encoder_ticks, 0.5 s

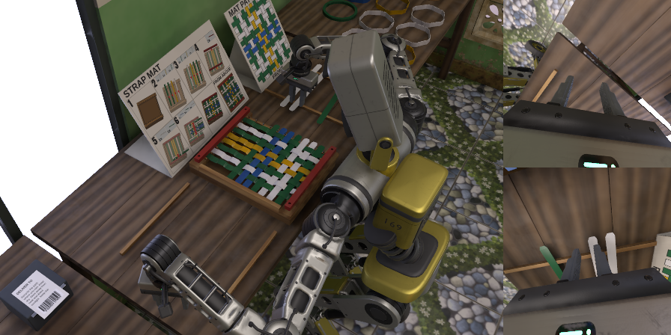R joints 90 59 -80 109 -86 99 -42, 418 -261 53, 0 1 -100, 100 3 0, 25. L joints 110 104 -84 104 91 -116 -62, 257 537 106, 0 -1 -100, 88 48 0, 50. Torso joints 234. Base. Camera -202 878 1206, 38 -53 -76, -82 -58 0
3076,2718,1136,3284,1067,3178,1573,25,3299,3237,1088,3229,3089,734,1346,50,234,0,0,2048

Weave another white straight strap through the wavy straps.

3059,2848,1154,3175,1038,3187,1337,25,3299,3237,1088,3229,3088,734,1346,50,234,0,0,2048
